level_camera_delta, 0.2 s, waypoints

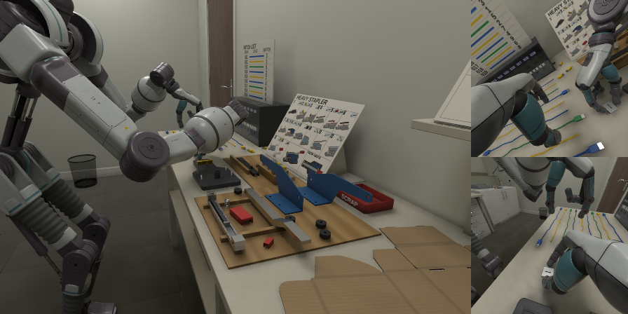R -158 363 1215, -44 88 -16, -36 -1 93, 14, tips 21 35 153, 24 82 155, 9 56 78. L -204 260 1358, 0 100 0, -93 0 -36, 49, tips 21 -10 153, 21 -105 155, 9 -54 93. Camera 385, 0 30 96, 100 0 0

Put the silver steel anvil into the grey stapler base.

R500500500500500500515t500487500i498510500m500499507 L500500500500500500501t500500500i500500500m500500499
